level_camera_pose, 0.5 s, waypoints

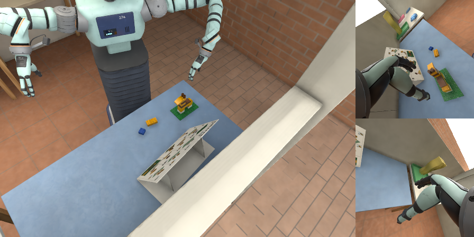R -498 671 579, 0 100 0, 2 0 -100, 81, tips 13 -10 103, 18 89 104, 3 89 105. L 143 880 872, 0 100 -1, 55 1 83, 70, tips 12 2 104, 18 -80 105, 3 -81 105. Camera 1156, 5 83 55, 100 -6 0
R375668395500600500502500400081t500500500i500500500m500500500 L536720468500600499555501583070t500500500i500500500m500500500

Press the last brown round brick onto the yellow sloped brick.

L540715472500600500555500583070
